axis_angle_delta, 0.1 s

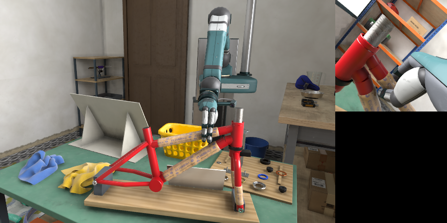R 790 -131 978, 50 -9 -86, 84 -18 51, 4, tips 21 29 123, 21 49 125, 6 45 126. Base. Camera 1470 -210 1234, -97 -6 -26, -6 100 2

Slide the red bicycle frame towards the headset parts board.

position: -0.3 0.1 -1.0; rotation: 0.01 0.99 -0.15 0.4; gripper: 0.0; thumb: -0.2 2.5 -0.9; index: -0.2 -2.2 -1.1; middle: -0.1 -0.9 -0.6
base: 0.0 0.0 0.0
